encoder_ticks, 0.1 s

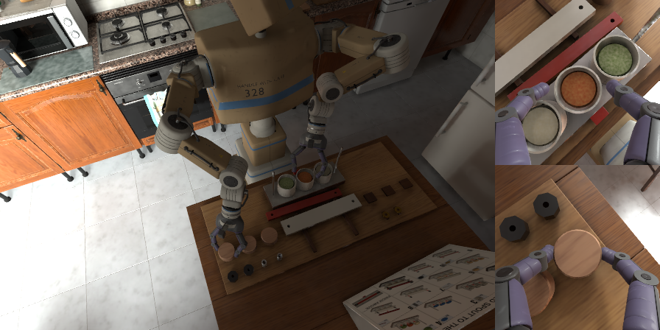R joints 103 24 -124 81 -66 -17 -82, 546 -348 46, 41 -34 -85, -64 -77 0, 51, tips 0 -34 146, 0 34 146. L joints 110 10 -109 118 -53 -24 -115, 405 11 114, 45 -37 -81, -64 -77 -1, 70, tips 0 44 146, 0 -43 146. Torso joints 525. Base. Camera 868 -324 963, -55 14 -82, 35 94 -7
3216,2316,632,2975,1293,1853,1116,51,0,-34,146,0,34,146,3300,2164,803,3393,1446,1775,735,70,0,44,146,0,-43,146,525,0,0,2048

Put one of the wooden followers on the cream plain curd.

3254,2325,645,3005,1274,1870,1099,37,0,-19,143,0,14,141,3330,2193,821,3400,1436,1815,728,70,0,44,146,0,-43,146,525,0,0,2048
